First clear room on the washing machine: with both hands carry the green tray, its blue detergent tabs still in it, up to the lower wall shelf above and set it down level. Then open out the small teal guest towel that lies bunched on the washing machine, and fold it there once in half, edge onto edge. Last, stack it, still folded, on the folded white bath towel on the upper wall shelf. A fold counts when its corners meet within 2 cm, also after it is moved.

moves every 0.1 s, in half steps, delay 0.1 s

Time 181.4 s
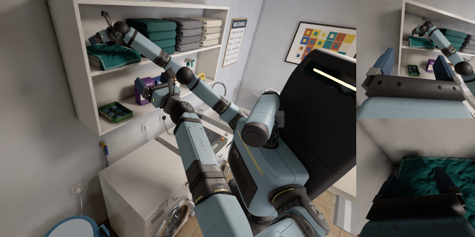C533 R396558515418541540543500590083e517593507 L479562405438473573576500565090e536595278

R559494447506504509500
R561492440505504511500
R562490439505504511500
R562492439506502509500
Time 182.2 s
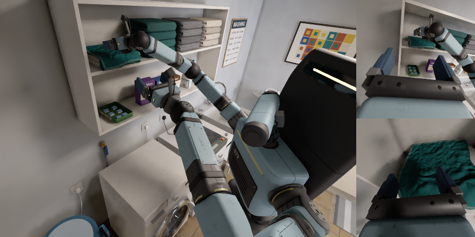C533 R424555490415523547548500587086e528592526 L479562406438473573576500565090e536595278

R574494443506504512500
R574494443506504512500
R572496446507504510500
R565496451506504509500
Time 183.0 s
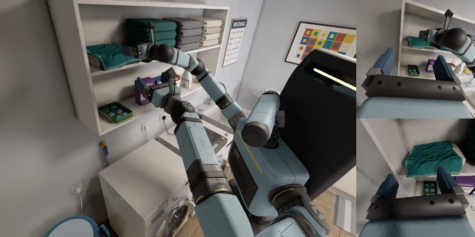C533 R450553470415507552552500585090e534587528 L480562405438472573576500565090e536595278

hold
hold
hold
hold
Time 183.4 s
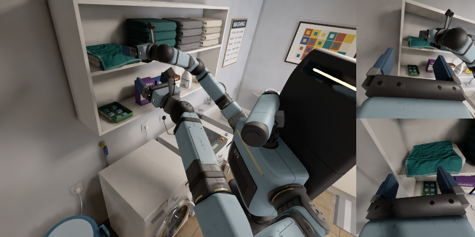C533 R450553471415507552552500585090e534586528 L479562405438473573576500565090e536595278

hold
hold
hold
hold
hold
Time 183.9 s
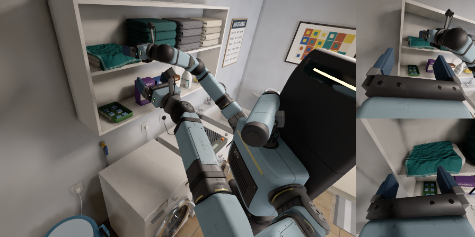C533 R450553470415507552552500585090e534586528 L479562405438473573576500565090e536595278

hold
hold
hold
hold
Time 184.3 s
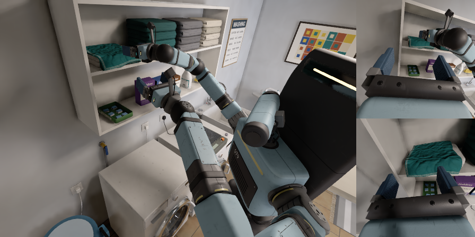C533 R450553470415507552552500585090e534586528 L480562405438473573576500565090e536595278

hold
hold
hold
hold
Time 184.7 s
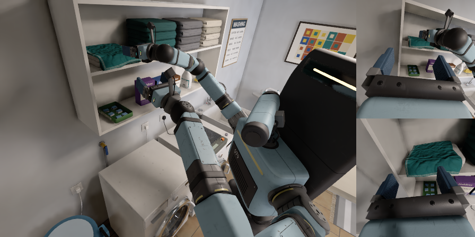C533 R450553470415507552552500585090e534586528 L480562405438473573576500565090e536595278

done
